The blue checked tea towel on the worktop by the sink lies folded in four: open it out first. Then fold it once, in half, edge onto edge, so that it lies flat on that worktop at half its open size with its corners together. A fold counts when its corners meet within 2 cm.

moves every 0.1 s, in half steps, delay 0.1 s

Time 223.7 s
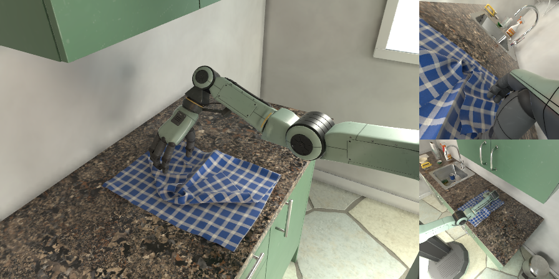C535 R468659457486599506432495427087t519502649i528609650m505609650r484606646e557617424

R500498500
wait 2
R500500500
hold
R498502497t500498500i500503500m500503500r500503500
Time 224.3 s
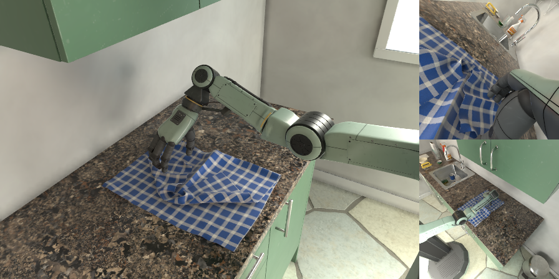C535 R468658457486599508432496427089t519501649i527610650m505610650r484611645e557617423

R494510492
R493516490t500497500i500504500m500504500r500504500
R498518497t500498500
R501514502t500498500
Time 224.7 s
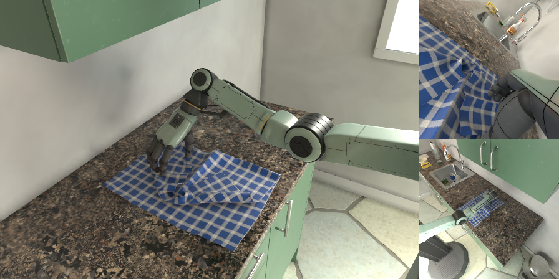C535 R466661456486599508432496427096t519499649i527613650m505613650r484614645e556618423

R501510502502500499500
R500506500
hold
R499502498t500503500i500498500m500498500r500498500
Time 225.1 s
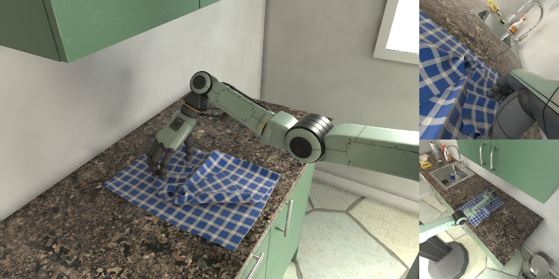C535 R467663456487599509432497427098t519497649i527614650m505614650r484615645e556618422

R498500497502500499500t500504500m500499500r500495500
R496500495t500500499i500499500r500499500
R496498495t500502500i500497500m500497500r500497500
R498500497t500504500i500495500m500495500r500496500
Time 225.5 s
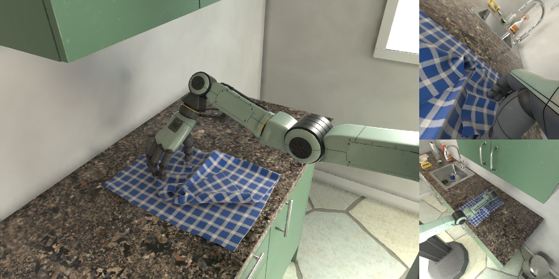C535 R466663455488599509432498427094t519500648i527613650m505613650r484612645e556618422

R498500497t500506500
R498498497498500501500t500505500i500495500m500495500r500495500
R496498495t500502500i500499500m500499500r500496500
R496500495t500514500i500492500m500495499r500494500
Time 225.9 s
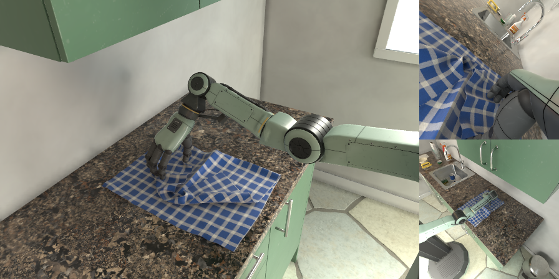C535 R465663455487599509432498427083t520505649i527607650m505607650r484607645e556618421

R496500495t501528498i500485499m501492499r500495500
R498500497t502535496i500480499m501489499r500496500
R496500495t502528495i500482498m500487499r500494500
R496500495500500503500t501513497i500487498m500487499r500492500
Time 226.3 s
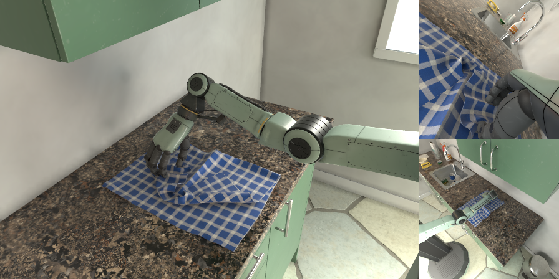C535 R464663454487599509432498427040t521535646i527589649m506598649r484601645e555618421

R496500495t499500500i500493499m500489500r500490500
R498500497498500501500t499494502i500499501m500494501
R496500495t499488503i500506502m500501501r500498500
R496500495498500501500t499485503i500508502m500503501r500499500
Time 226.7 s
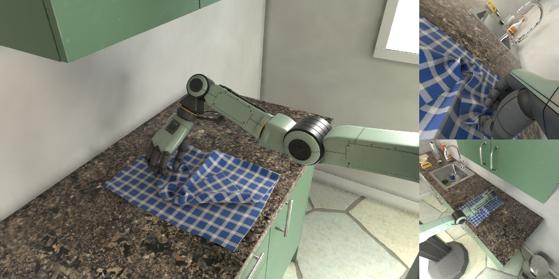C535 R463663453486599508432496427026t521539646i527581649m505586649r484591645e555619421

R496500495t499483503i500510501m500506501r500502500
R499500498498500501500t499488501
R499498498
Rt500498500
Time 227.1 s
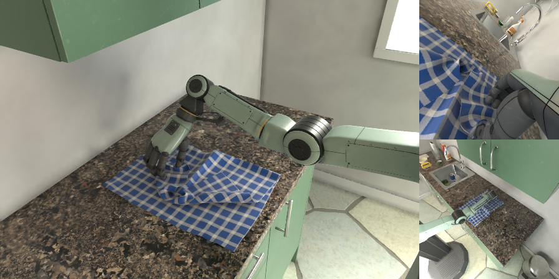C535 R463663452485599507432495427051t519521649i527592650m505591650r484592645e555618421

hold
R500500500
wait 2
R501500502498500501500t500501500m500499500r500497500
R504500502t501508499i500496499m500497499r500494500
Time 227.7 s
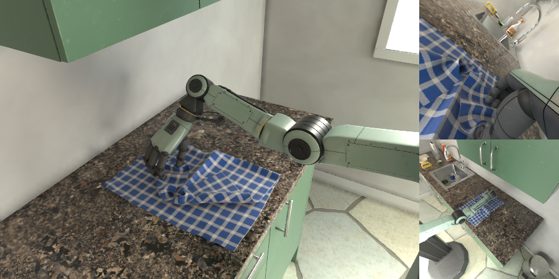C535 R463663452485599507432495427053t519520649i527592650m505592650r484593645e555618421

R505500504498500501500t501519497i500490499m500494499
R505500504t502530493i500483497m500491498r500496500
R504498505500500503500t502530492i500483497m500490498r500496500
Rt502522493i500485497m500490498r500494500
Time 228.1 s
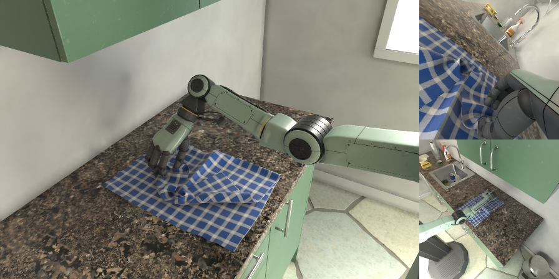C535 R463663453484599506432493427028t520537646i527582649m505586649r484587645e556619421

R504500502498500501500t501510497i500491498m500492499r500492500
R505500504t500502501m500494500r500492500
R504500505t500498502i500496500r500494500
R502498503m500497500r500495500
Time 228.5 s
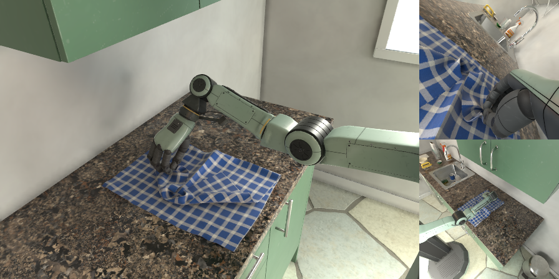C535 R464663453483598505432492427000t521555641i527570647m505576647r484579645e556620422

R504498502t500498502i500498501r500496500
R504500502t500500501i500498500m500497500r500496500
R502500503t500502500i500497499m500497500r500496500
R502500503t501506498i500495499m500496500
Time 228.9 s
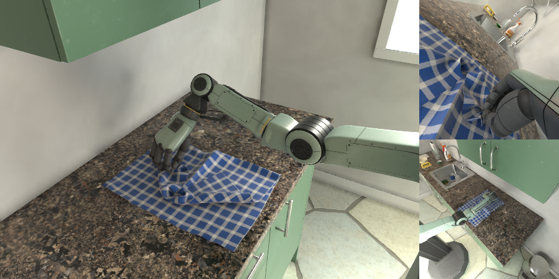C535 R465663454483598505432492427000t521553644i527568648m505573648r484573645e557619422

R502500503t501509496i500493498m500495499r500497500
R504500502t501512495i499491497m500495499
R504502502t502514494i499489496m500494498r500498500
R502502503t503514494i499488496r500498500
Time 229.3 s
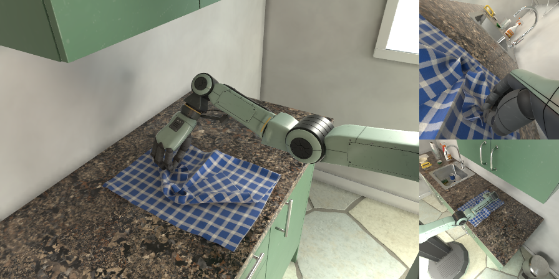C535 R465663455483598505432492427000t520556643i527567648m505568647r484569645e557619423

R502502503t503515494i500487495m500496499r500498500
R504500502i500486495r500498500
Rt503515493m500496499r500498500
Rt503515493i499485494r500498500
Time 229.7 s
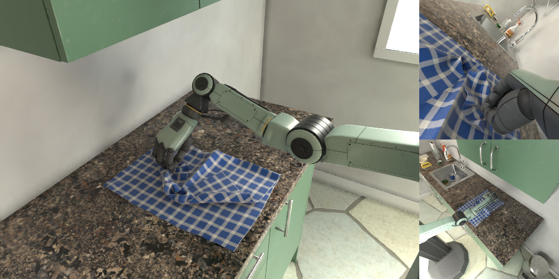C535 R466663455483598505432492427000t520558643i528568648m505565647r484567645e557620423

Rt503516493m501496499r500498500
Ri498484494
R497492500498500501500m501496499
R494484499498502501500m500495498r500499500
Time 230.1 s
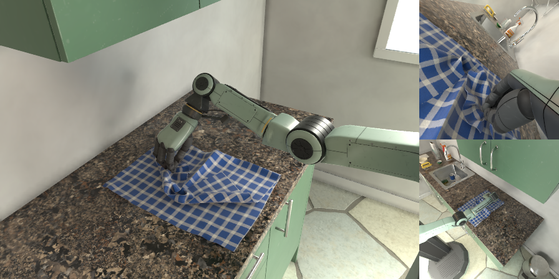C535 R466663455483598505432492427000t519558644i527568649m506564647r484565646e557620423

R492474496498504501500t504517492i500483493r500498500
R488468494500506503500
R489470495500506503500i500482493
R492478496500504500500t500488505i500501501m500503502r500498500
